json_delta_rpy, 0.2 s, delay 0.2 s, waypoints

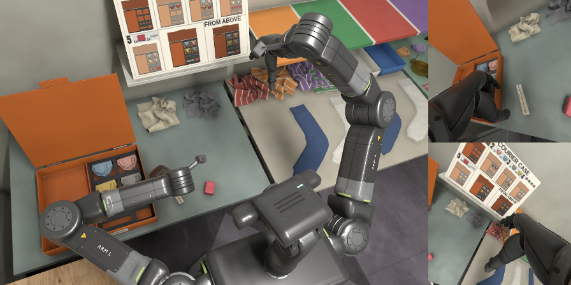R 472 -150 1305, 0 0 -100, 100 0 0, 96, tips 15 -12 123, 21 106 124, 4 106 125, -13 107 122, -28 104 102. L 390 163 922, -7 -4 -100, -89 -46 9, 36, tips 15 -11 124, 15 -82 125, 7 -44 74, -10 -40 66, -21 -39 60. Base. Camera -23 215 1901, 46 -23 -86, -34 -94 7

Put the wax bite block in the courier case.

{"right": {"position": {"x": -0.5, "y": -0.4, "z": 0.6}, "rotation": {"roll": 0.0, "pitch": 0.0, "yaw": 0.1}, "thumb": {"thumb_x": 0.0, "thumb_y": 0.1, "thumb_z": 0.0}}, "left": {"position": {"x": -7.8, "y": -76.9, "z": -8.7}, "rotation": {"roll": -1.4, "pitch": 2.2, "yaw": 15.7}, "thumb": {"thumb_x": 0.2, "thumb_y": -0.8, "thumb_z": -0.1}, "index": {"index_x": 0.0, "index_y": -0.2, "index_z": 0.0}, "middle": {"middle_x": 0.0, "middle_y": -0.1, "middle_z": -0.7}, "ring": {"ring_x": 0.0, "ring_y": 0.0, "ring_z": -0.1}, "little": {"little_x": -0.2, "little_y": -0.4, "little_z": -0.3}}, "base": {"forward": -0.1, "left": 0.1, "turn_left": 0.0}}
